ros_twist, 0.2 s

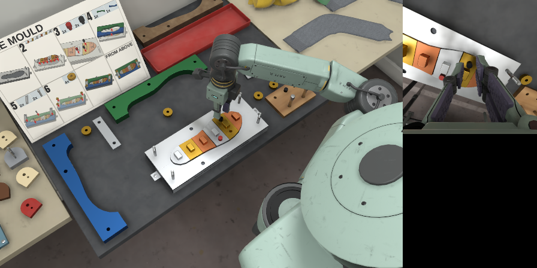R 605 -121 86, 1 -1 -100, 41 -91 1, 21. Base. Camera 143 312 1038, 39 -31 -87, -60 -80 2

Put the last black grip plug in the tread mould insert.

twist: {linear: {x: -0.013, y: -0.113, z: 0.109}, angular: {x: 0.03, y: 0.02, z: -0.68}}
gripper: {position: 0.030}
cmd_vel: {linear: {x: 0.000, y: 0.000}, angular: {z: 0.00}}
